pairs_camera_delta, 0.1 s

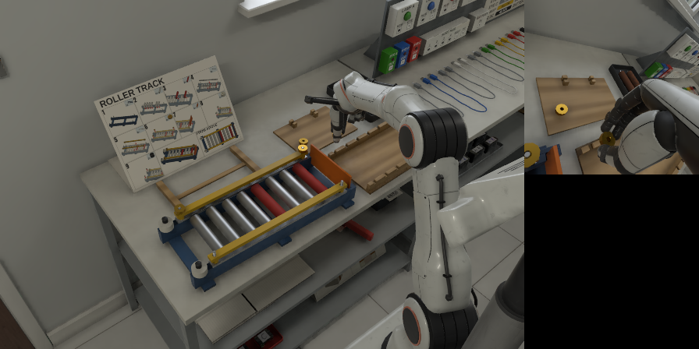R 237 -132 1541, -1 69 72, 20 -71 68, 19, tips 21 46 177, 34 86 178, 8 85 178, -15 61 79, -31 59 72. Base. Camera 1106, 0 -72 -70

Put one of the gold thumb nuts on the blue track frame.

position x=-1 y=+12 z=-31 rotation rx=-1.1 ry=+10.4 rz=+9.4 grip=-15 thumb thumb_x=+1 thumb_y=+14 thumb_z=-4 index index_x=-1 index_y=-7 index_z=-2 middle middle_x=+0 middle_y=-8 middle_z=-3 ring ring_x=+0 ring_y=+0 ring_z=+0 little little_x=+1 little_y=+0 little_z=+0 | base forward=+0 left=+0 turn_left=+0.0
